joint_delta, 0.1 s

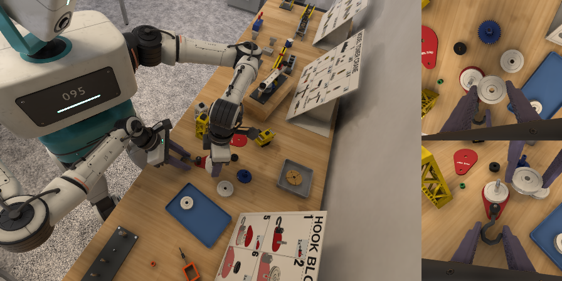R joints 82 -7 -105 113 41 -67 76, 297 207 19, 33 51 -80, 84 -54 0, 42. L joints 76 60 -71 120 87 -99 116, 388 257 79, 0 0 -100, 84 -54 0, 57. Torso joints 263. Base. Camera 617 3 725, -40 39 -83, 61 79 8

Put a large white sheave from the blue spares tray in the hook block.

R500500500500500499500492 L493540507530510503492495 B500500500
